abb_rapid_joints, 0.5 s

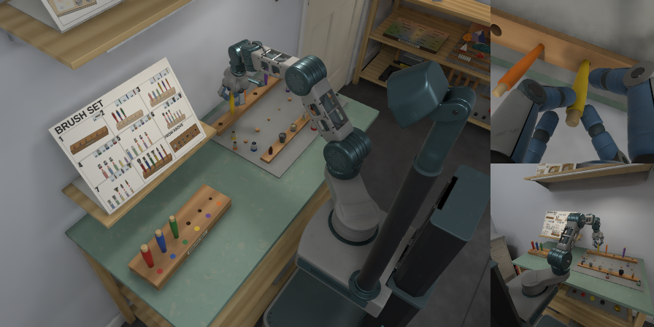R joints 45 -38 38 71 11 54 -79, 716 -223 132, 27 -14 -95, 46 89 0, 13, tips 0 -8 156, 37 0 158, 0 25 158, -37 0 158. Torso joints 593. Base. Camera -86 751 1184, 39 -52 -76, -80 -60 0
MoveAbsJ [44.9,-38.2,38.1,70.6,10.6,54.0,-78.6], vmax, fine, tool0;
g_MoveTo 13.2;
Set_thumb [0.0,-7.5,155.5];
Set_index [37.5,0.0,157.5];
Set_middle [0.0,24.7,157.8];
Set_ring [-37.0,0.0,157.6];
Set_torso [592.5];
Set_base [0.0,0.0,0.0];

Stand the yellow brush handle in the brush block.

MoveAbsJ [43.9,-37.3,32.4,69.5,12.2,60.5,-81.5], vmax, fine, tool0;
g_MoveTo 0.0;
Set_thumb [0.0,0.6,151.2];
Set_index [37.7,0.0,157.6];
Set_middle [0.0,11.5,151.9];
Set_ring [-37.5,0.0,157.7];
